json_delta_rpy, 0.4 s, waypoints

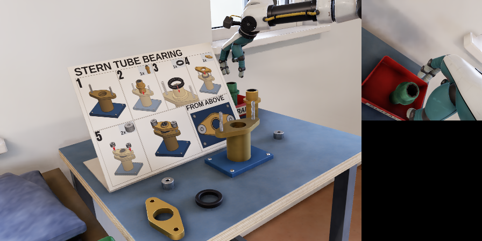R 403 -717 151, 0 -1 -100, 69 -72 0, 59, tips 15 10 125, 24 84 126, 7 84 125, -10 40 66, -22 39 59. Base. Camera 340 350 383, 22 -91 -34, -98 -20 -9

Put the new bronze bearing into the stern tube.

{"arm": {"position": {"x": -47.8, "y": 55.5, "z": -2.1}, "rotation": {"roll": 0.1, "pitch": -0.2, "yaw": -28.4}, "grip": 0.62, "thumb": {"thumb_x": 0.1, "thumb_y": 0.1, "thumb_z": 0.0}, "index": {"index_x": -0.3, "index_y": 0.5, "index_z": 0.2}, "middle": {"middle_x": 0.0, "middle_y": 0.1, "middle_z": 0.0}, "ring": {"ring_x": 0.0, "ring_y": -0.1, "ring_z": -0.1}, "little": {"little_x": 0.2, "little_y": 0.0, "little_z": 0.1}}, "base": {"forward": -0.1, "left": 0.0, "turn_left": 0.0}}
